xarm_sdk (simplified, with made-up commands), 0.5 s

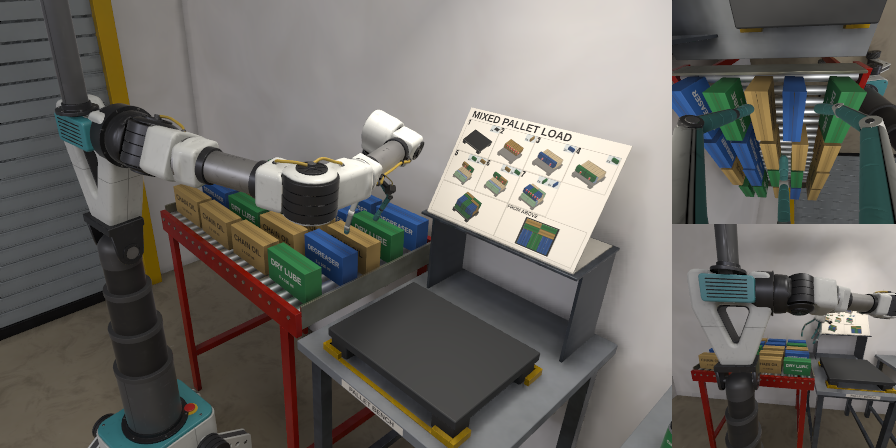R 486 -384 1030, 11 35 -93, -78 61 14, 104, tips 0 -58 200, 51 29 200, -51 29 200. Base. Camera -514 -1198 1674, 67 59 -46, 66 -75 0
arm.set_servo_cartesian([485.7, -383.9, 1030.0, 171.6, 20.1, -130.8])
arm.set_gripper_position(506)
arm.move_thumb(0.0, -58.3, 199.5)
arm.move_index(50.8, 29.0, 199.9)
arm.move_middle(-50.8, 29.0, 199.9)
base.move(0.0, 0.0, 0.0)

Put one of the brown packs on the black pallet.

arm.set_servo_cartesian([538.4, -322.2, 1011.0, 182.0, 13.5, -106.0])
arm.set_gripper_position(504)
arm.move_index(50.1, 29.6, 199.9)
arm.move_middle(-50.1, 29.6, 199.9)
